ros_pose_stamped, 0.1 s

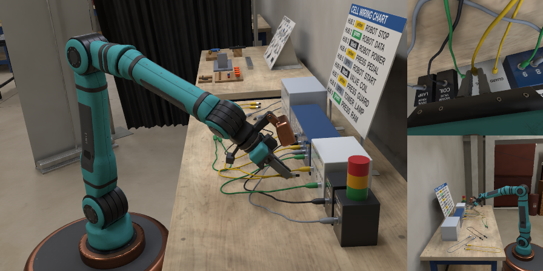R 730 -299 71, 69 4 -73, -5 100 1, 14. Base. Camera 674 -1350 608, -14 92 -37, 99 12 -8
pose: {position: {x: 0.7301, y: -0.2995, z: 0.0706}, orientation: {x: -0.022, y: 0.929, z: 0.012, w: 0.370}}
gripper: {position: 0.0136}
base: {forward: 0.0000, left: 0.0000, turn_left: 0.000}

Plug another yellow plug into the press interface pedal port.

pose: {position: {x: 0.7595, y: -0.2976, z: 0.0572}, orientation: {x: -0.038, y: 0.927, z: 0.020, w: 0.372}}
gripper: {position: 0.0004}
base: {forward: 0.0000, left: 0.0001, turn_left: 0.000}
